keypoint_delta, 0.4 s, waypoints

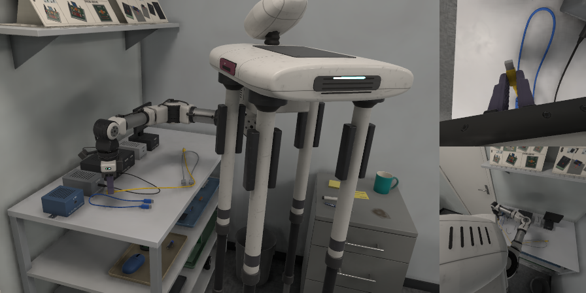R -359 603 1099, 0 100 0, -26 0 97, 13. Base. Camera 686, 2 36 93, 100 -4 0

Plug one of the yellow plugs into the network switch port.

R470511478492500512508500489 B500500500
